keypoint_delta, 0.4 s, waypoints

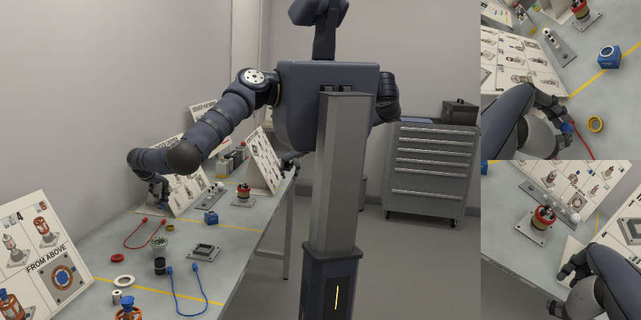R 230 506 1602, 0 100 1, -95 0 30, 16, tips 15 25 124, 15 69 126, 7 43 74, -10 40 66, -21 39 60. L -279 524 1286, 1 100 0, -33 0 -95, 9, tips 15 -35 124, 24 -60 126, 7 -58 125, -10 -43 56, -22 -42 51. Base. Camera 632, 1 26 96, 100 -2 0

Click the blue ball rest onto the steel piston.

R500500500t500501500i500499499m500500500r500500500l501500499 L585491583507499510495499493t501490497i499506498m499504498r500500500l500500499 B500500500
